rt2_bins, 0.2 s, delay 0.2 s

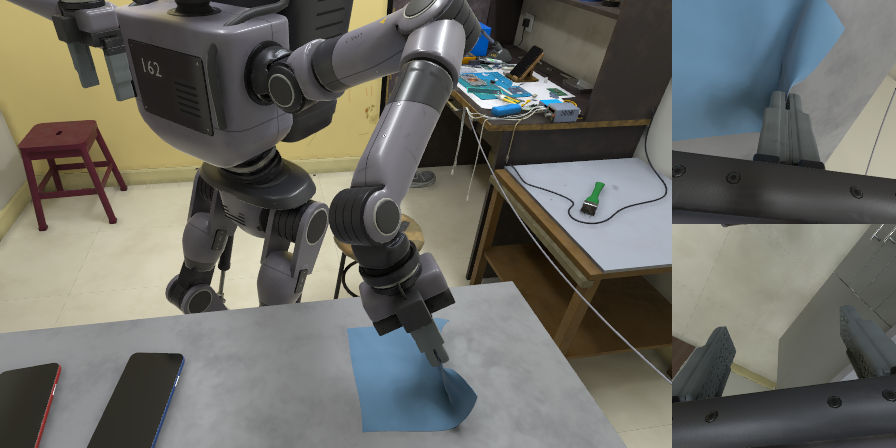R 279 18 1146, 0 0 -100, 0 100 0, 94. L 289 665 948, -16 45 -88, -64 63 44, 2. Camera 663 777 1403, -66 -47 -58, -59 81 1

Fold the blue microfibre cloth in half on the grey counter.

0 128 128 128 128 128 128 0 144 111 125 146 142 129 252
